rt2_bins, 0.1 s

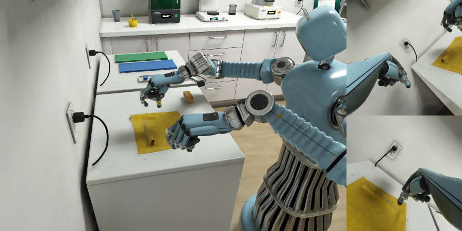R 675 -176 111, 21 0 -98, 98 0 21, 13, tips 17 61 127, 16 112 127, 7 70 81, -9 63 70, -20 61 62. L 630 136 142, 20 -5 -98, -95 25 -20, 7, tips 17 -66 127, 16 -108 127, 6 -69 81, -9 -63 70, -20 -61 61. Camera 766 667 600, -17 -82 -54, -98 20 0

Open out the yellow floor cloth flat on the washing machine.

0 130 138 124 128 133 128 226 128 128 128 128 129 128 128 128 128 128 128 128 128 128 128 128 127 128 128 128 128 246 128 128 128 128 128 128 128 128 128 128 128 128 128 128 129
